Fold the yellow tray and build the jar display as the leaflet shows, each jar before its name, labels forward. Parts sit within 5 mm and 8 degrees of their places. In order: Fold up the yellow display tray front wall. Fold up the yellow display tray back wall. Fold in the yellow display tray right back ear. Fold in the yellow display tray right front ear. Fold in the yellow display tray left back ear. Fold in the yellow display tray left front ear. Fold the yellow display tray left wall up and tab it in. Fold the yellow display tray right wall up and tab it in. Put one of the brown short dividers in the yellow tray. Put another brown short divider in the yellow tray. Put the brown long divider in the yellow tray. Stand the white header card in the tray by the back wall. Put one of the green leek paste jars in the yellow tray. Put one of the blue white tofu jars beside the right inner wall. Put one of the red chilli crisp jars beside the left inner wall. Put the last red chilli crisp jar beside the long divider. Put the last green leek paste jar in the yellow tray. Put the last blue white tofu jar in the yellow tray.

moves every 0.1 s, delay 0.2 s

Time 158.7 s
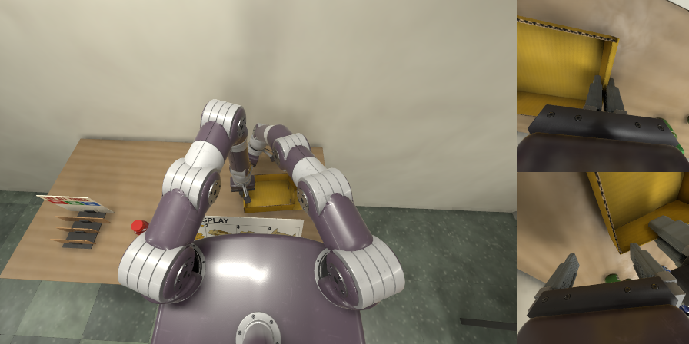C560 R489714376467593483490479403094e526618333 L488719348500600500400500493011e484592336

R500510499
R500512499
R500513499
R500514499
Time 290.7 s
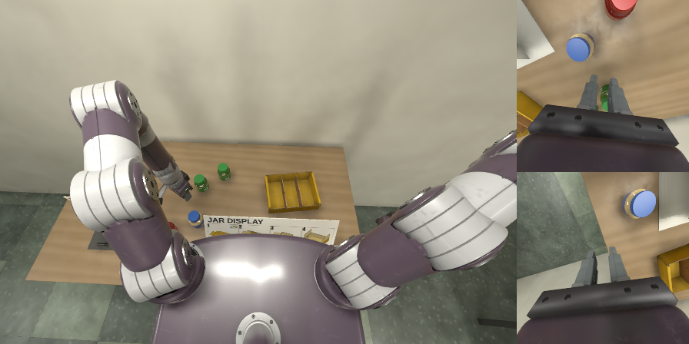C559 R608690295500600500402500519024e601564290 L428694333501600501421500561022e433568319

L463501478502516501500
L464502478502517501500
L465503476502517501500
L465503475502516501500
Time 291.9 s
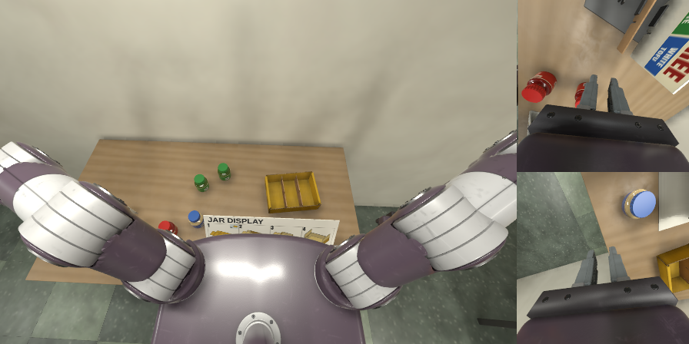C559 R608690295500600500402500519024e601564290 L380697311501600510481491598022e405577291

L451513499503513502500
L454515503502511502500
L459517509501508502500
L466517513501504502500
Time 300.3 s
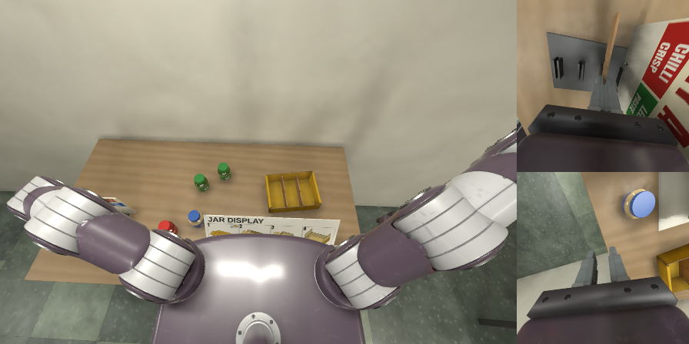C559 R608689295500600500402500519024e601563290 L348711320500600508505492600003e392604294

L501494499
L501494499
L501494498
L501495498
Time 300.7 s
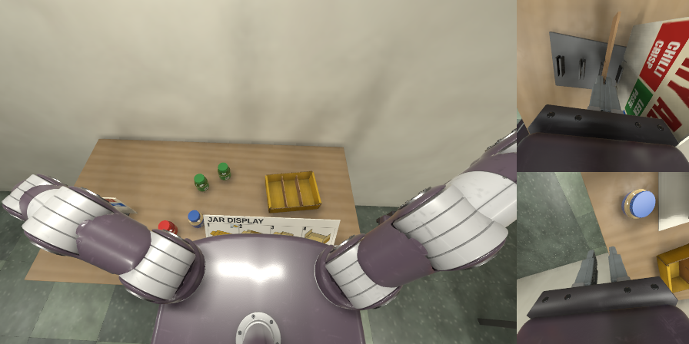C559 R608689295500600500402500519024e601563290 L348709319500600509505491600003e392602293

L501497499
hold
hold
L500488496500500500504
L502475491499500500500
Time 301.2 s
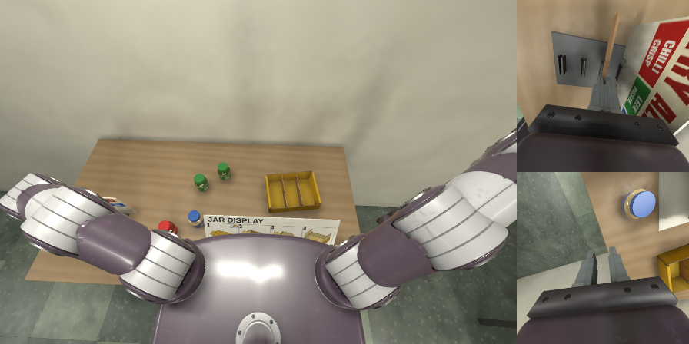C559 R608689295500600500402500519024e601563290 L348707319500600509505491600003e393601293

L512465486
L524462482498500499500
L535470485497499499500
L542481490497499499500
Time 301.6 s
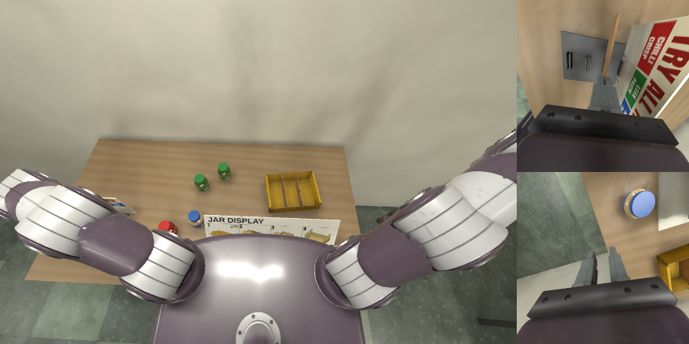C559 R608689295500600500402500519024e601563290 L351697315499600508505492600002e397587290

L547488496497499499500
L550491500497499499500
L553493504497499499500
L553495507498499499500
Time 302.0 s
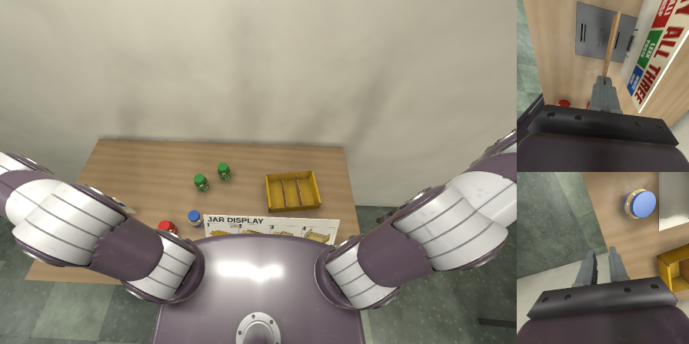C559 R608689295500600500402500519024e601562290 L369689312499600504503496600002e408574290

L551497510499499499500
L548498513499499499500
L545499519
L544501525500499499500
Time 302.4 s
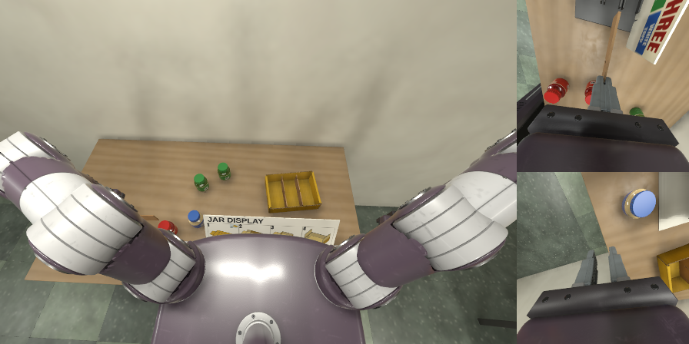C559 R608689295500600500402500519024e601562290 L391687315499600501502499600002e419568295

L545501530500498499500
L546500532
L545500530501499498500
L545501527501499498500
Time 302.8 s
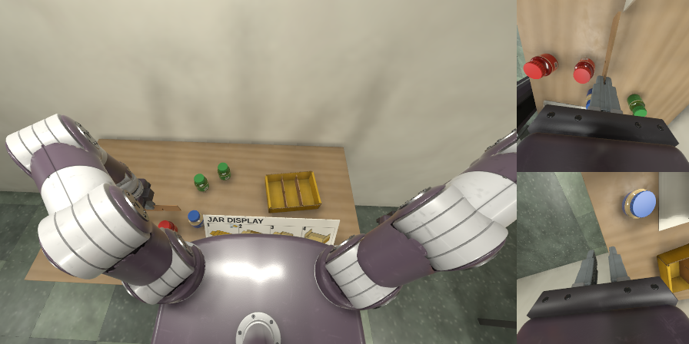C559 R608689295500600500402500519024e601562290 L410687326499600500499500600002e430567303

L546500523501499499500
L548499519501499499500
L549498518501499499500e530502507
L548498519501499499500
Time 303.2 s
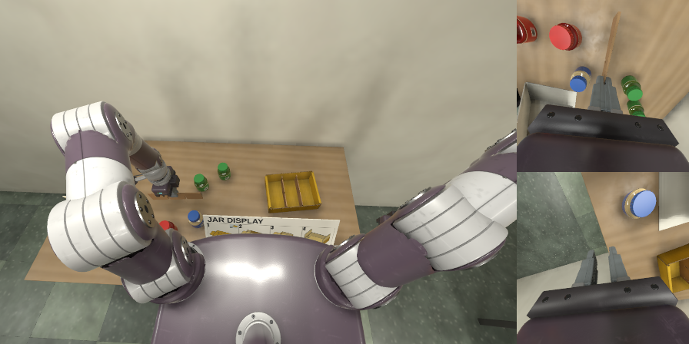C559 R608689295500600500402500519024e601562290 L429688337499600500498500600002e442568309

L549500519
L548501518500499498500
L547501516
L548499512500499499500
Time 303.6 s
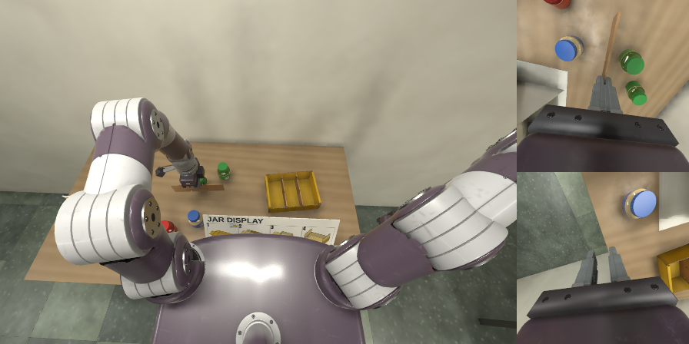C559 R608689295500600500402500519024e600562290 L450687345499600500497500600002e454569313

L549498508501499499500
L549498505501499499500
L549500502500499499500
L550502501500499499500
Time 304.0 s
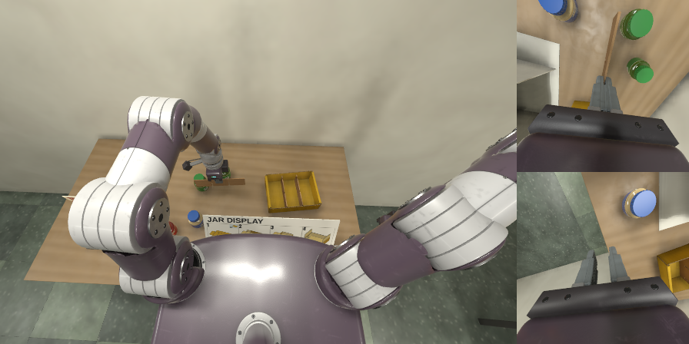C560 R608689295500600500402500519024e600562290 L470687350499600501495499600002e466570314

L551504498500499498500
L551505495500499498500
L549505496
L547505497500499499500
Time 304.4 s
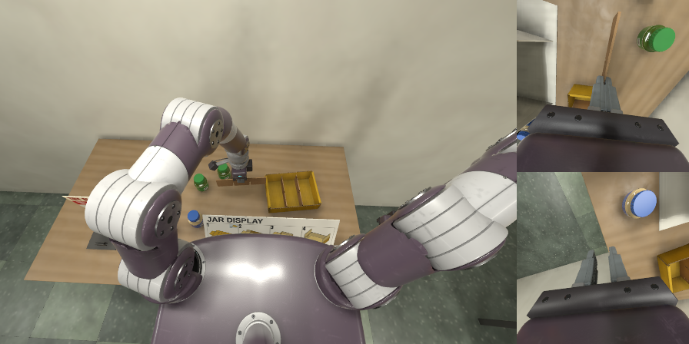C559 R608689295500600500402500519024e600562290 L492689350499600500494499600002e479573314

L549506497
L551508496501499499500
L549507496
L547506497
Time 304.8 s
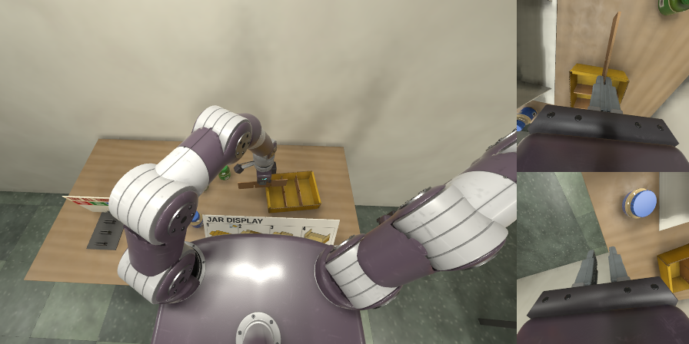C559 R608689295500600500402500519024e600562290 L513692349499600500492500600002e492579313

L544507499
L539509501
L530508502
L521506501500499499500
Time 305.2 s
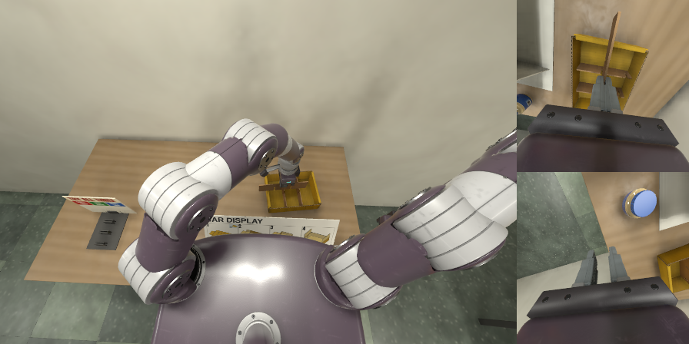C559 R608689295500600500402500519024e600562290 L532695348499600501492499600002e502588312

L510502500
hold
hold
hold
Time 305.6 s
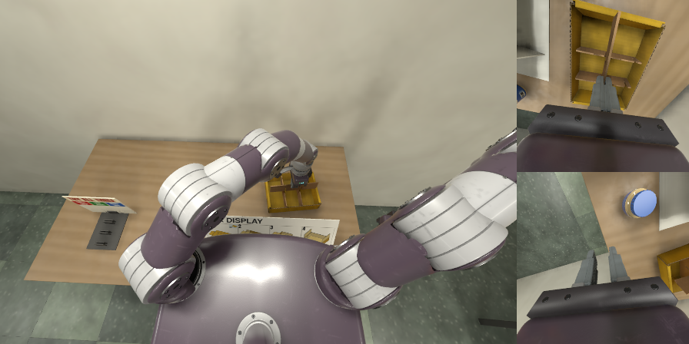C560 R607689295500600500402500519024e600562290 L540697348500600501491499600002e505591312

hold
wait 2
L498499499
hold
hold
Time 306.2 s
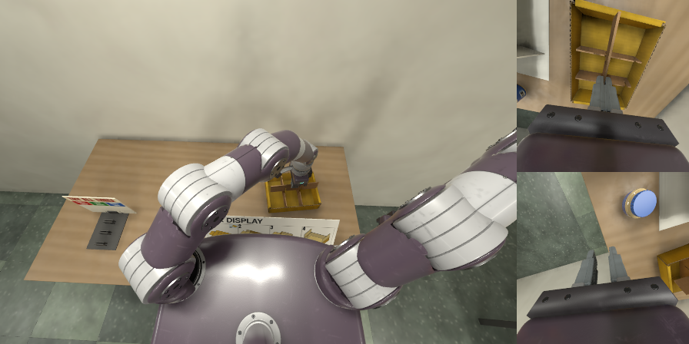C559 R608689295500600500402500519024e600562290 L540697348500600501491499600002e505591312

hold
L499500499
L498502499
L498504499
L499504499
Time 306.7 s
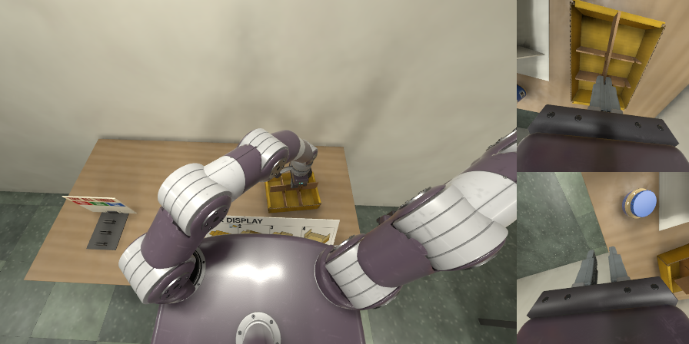C559 R608689295500600500402500519024e600562290 L540698348500600501491499600002e505592313

L499504499
L499505499
L499505499
L499504499
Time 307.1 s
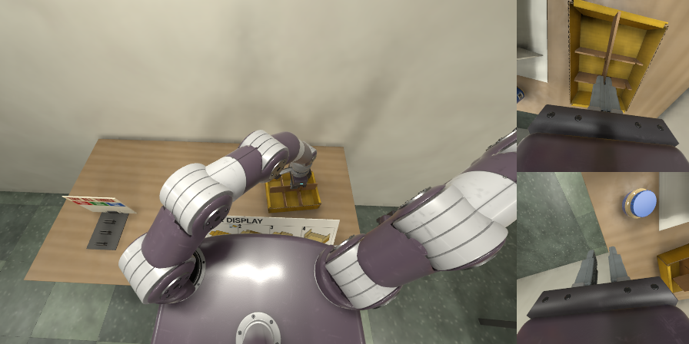C559 R608689295500600500402500519024e600562290 L540700348500600501491499600002e505593313

L499504499
L499505499
L499505499
L499504499
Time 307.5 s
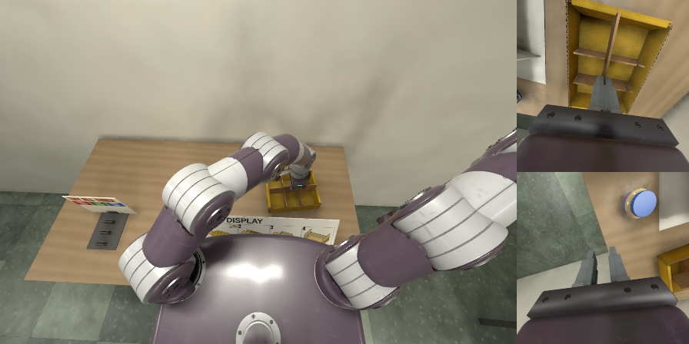C559 R608689295500600500402500519024e600562290 L540703348500600501491499600002e505595313

L499504499
L499505499
L499504499
hold
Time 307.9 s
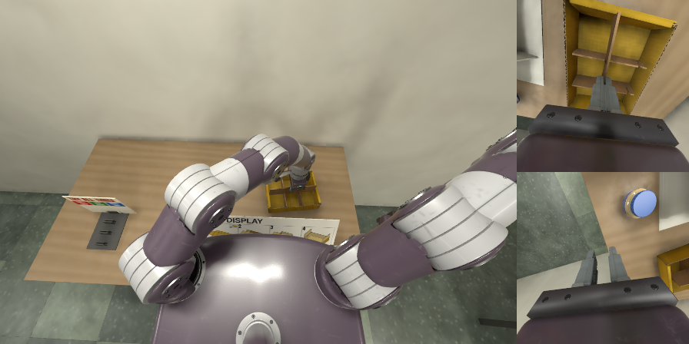C559 R608689295500600500402500519024e600562290 L540705348500600500491499600002e506597314

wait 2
L499500499
L499502499
L499504499
L499504499
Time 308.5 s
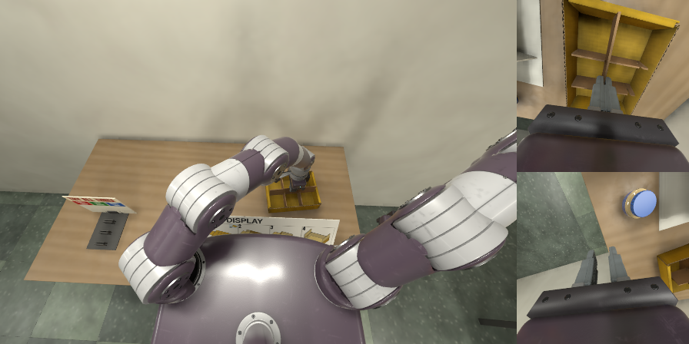C559 R608689295500600500402500519024e600562290 L540706348500600501491499600002e506598314

L499505499
L499505500
L499505500
L498505500
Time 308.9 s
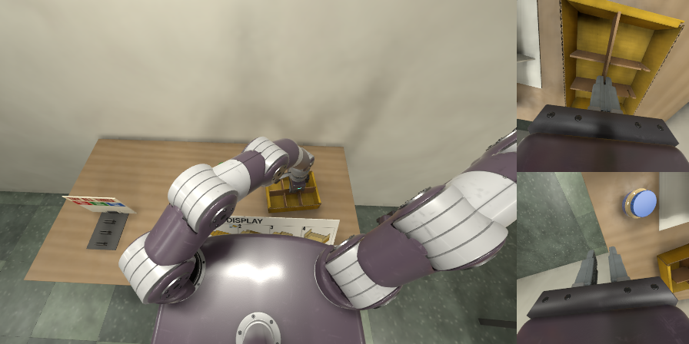C559 R608689295500600500402500519024e600562290 L540708348500600501491499600002e506600314

L499505499
L499504499
L499505499
L499505500
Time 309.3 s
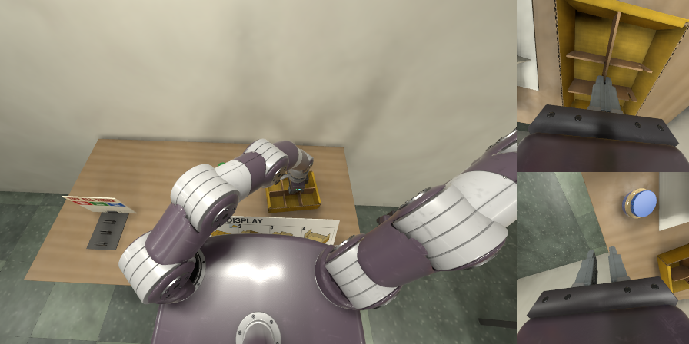C559 R608689295500600500402500519024e600562290 L540711349500600501491499600002e506602314

L499505500
L498505499
L498504498
L499503499
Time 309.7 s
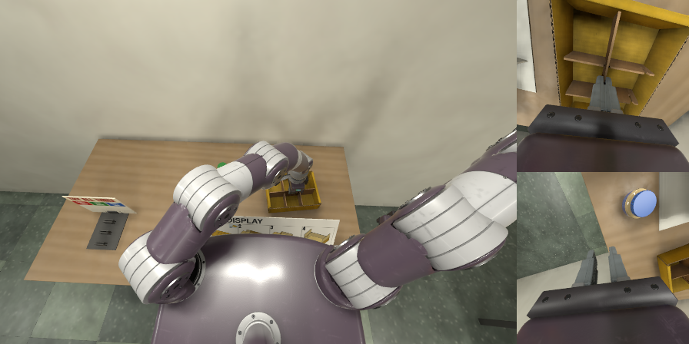C559 R608689295500600500402500519024e600562290 L539713349500600500491499600002e506605315

L500502499
L500501499
L499501499
L498502499
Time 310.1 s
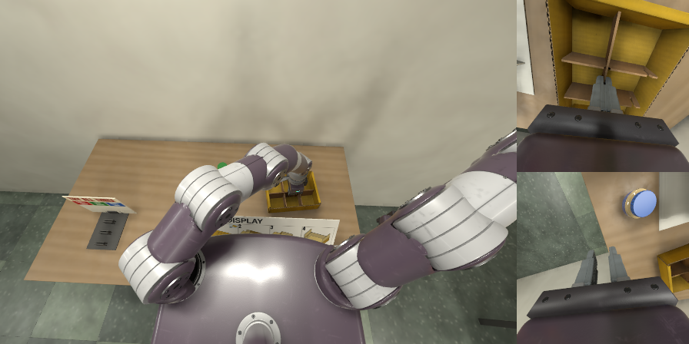C559 R608689295500600500402500519024e600562290 L539715349500600501491499600002e506606315

L498503499500501500500
L499499499
L499499499500500500500
hold
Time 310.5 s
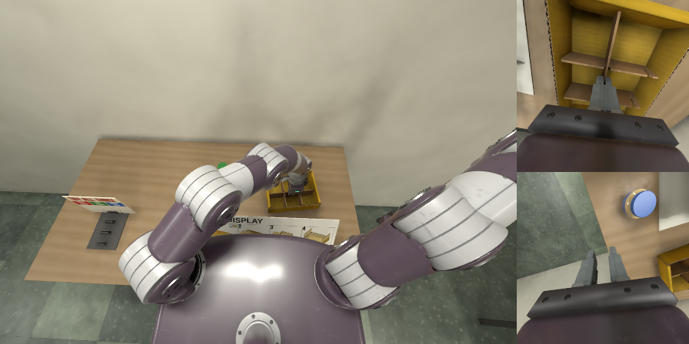C559 R608689295500600500402500519024e600562290 L539715349500600501491499600002e506606315

hold
hold
hold
hold
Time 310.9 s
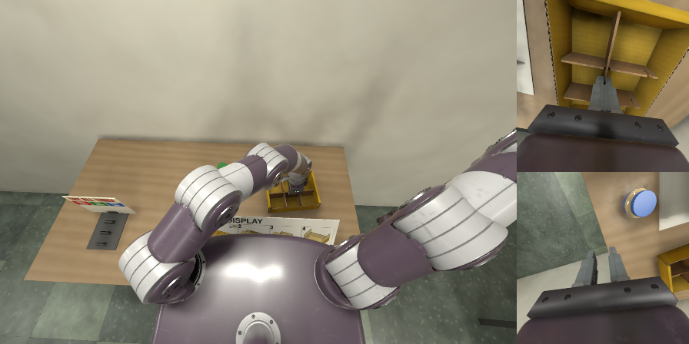C559 R608689295500600500402500519024e600562290 L539715349500600501491499600002e506606315

L499499499500500500522
hold
hold
hold
hold
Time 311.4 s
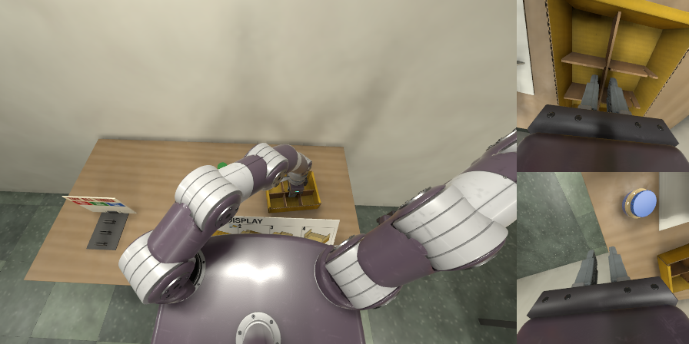C559 R608689295500600500402500519024e600562290 L539715349500600501491499600024e506606315

hold
L499495499
L499491498
L500485498
L500480498
L499473500
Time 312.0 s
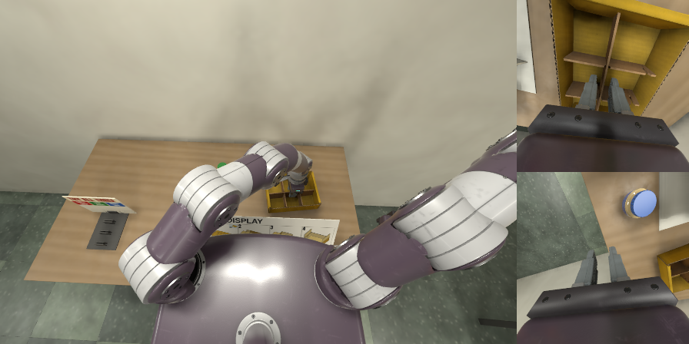C559 R608689295500600500402500519024e600562290 L539712348500600501491499600024e506603314

L497468500
L493468499
L487470498
L479471497
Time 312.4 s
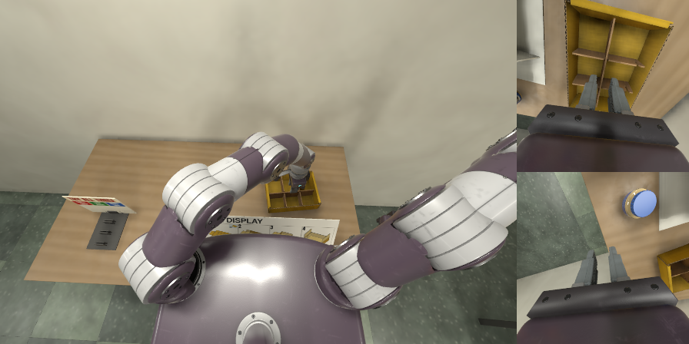C559 R607689295500600500402500519024e600562290 L538699348500600501491499600024e504592313

L473472497500501500500
L466476497
L459480497
L454484497
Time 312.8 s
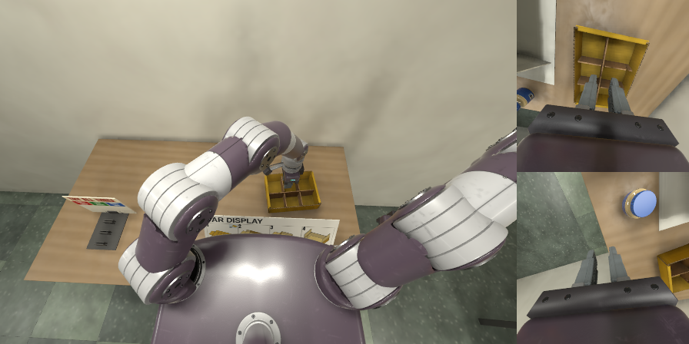C559 R607689295500600500402500519024e600562290 L528688348501600501492499600024e497579311

L451486497499501501500
L448489497
L446491497500501501500
L443492496
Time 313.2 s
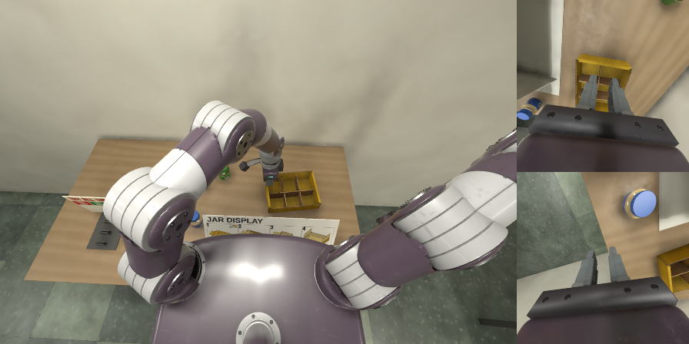C559 R608689295500600500402500519024e600562290 L508682347501600501493499600024e485569310

L441492497
L442493497
L443495496500501501500
L447494496
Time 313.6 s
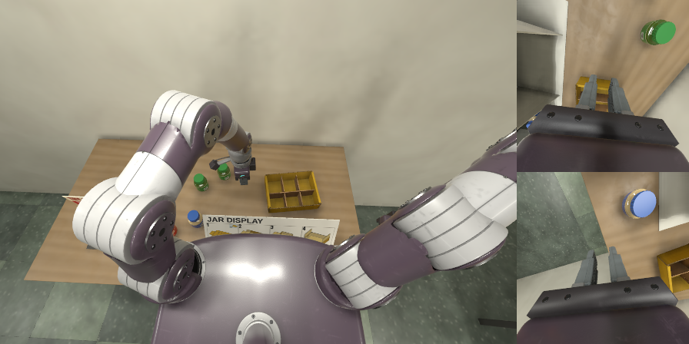C559 R608689295500600500402500519024e600562290 L484679346501600501494499600024e471563309

L451492495500501501500
L452492491500502501500
L450493488
L448495487
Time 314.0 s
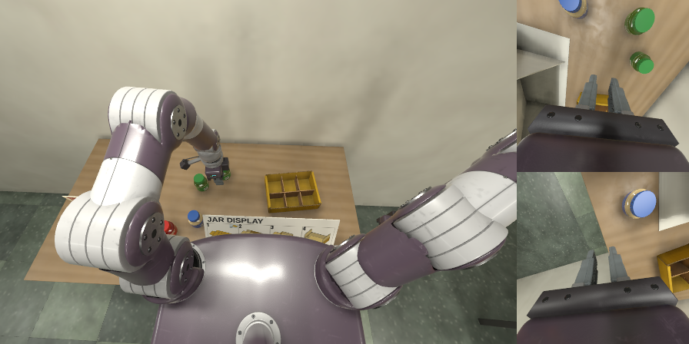C559 R608689295500600500402500519024e601562290 L463676344501600501496499600024e459559307

L446497488499501501500e474499491
L447497488
L448496487500501502500
L449496487500502502500
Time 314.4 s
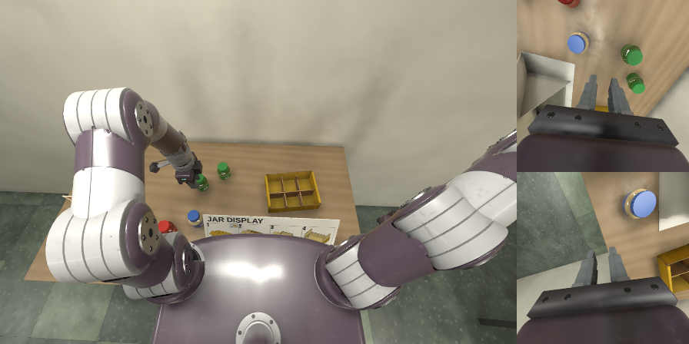C559 R608688295500600500402500519024e601562290 L441674339502600501497499600024e448557303

L450498489
L450499491500501501500
L449499491500501501500
L449498491500501501500
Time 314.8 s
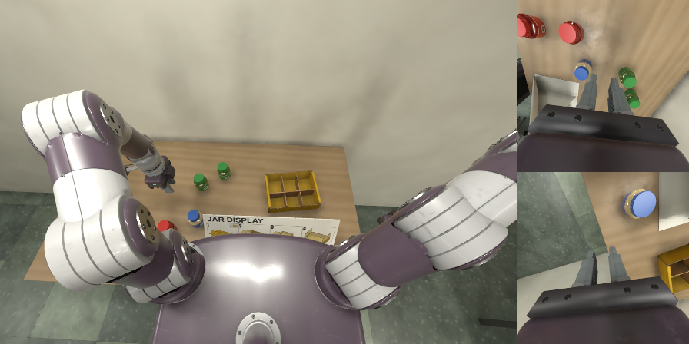C559 R608688295500600500402500519024e601562290 L420673335501600501500499600024e437557300

L449498491499501501500
L450499491499502501500
L449499490
L448499491500501502500
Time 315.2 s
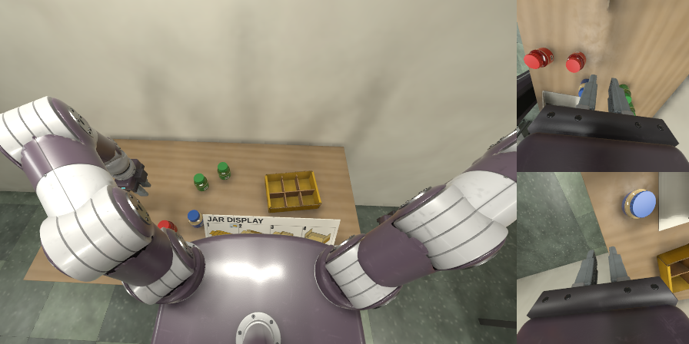C559 R608688295500600500402500519024e601562290 L399672332501600501502499600024e426560299

L447499492500501502500
L448498494500502501500
L449498496
L450500498
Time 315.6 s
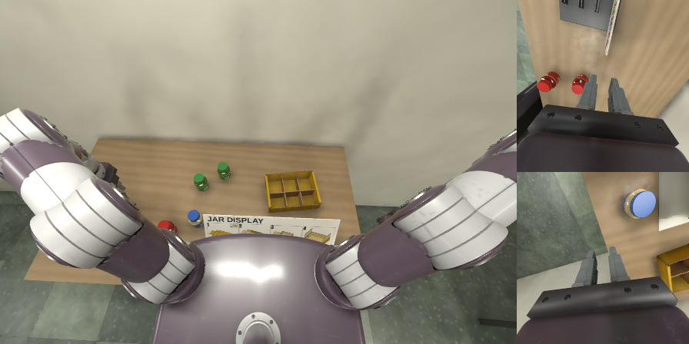C559 R608688295500600500402500519024e601562290 L377672329501600501504499600024e414565298

L452503499
L457507501
L461510502
L469510502
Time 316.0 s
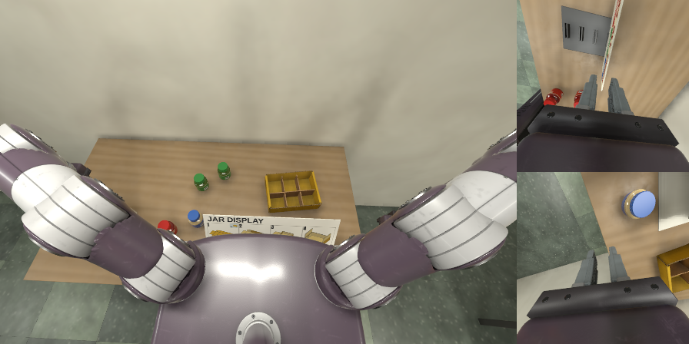C559 R608688295500600500402500519024e601562290 L358673329501600501504499600024e403574298

L479509502
L489512501
L495517499
L498518499
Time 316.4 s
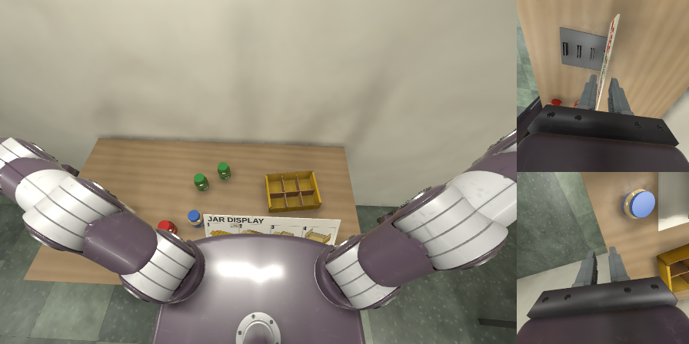C559 R608688295500600500402500519024e601562290 L348678330501600500504500600024e397583299

L500516499
L501512499
L500509499
L500505499
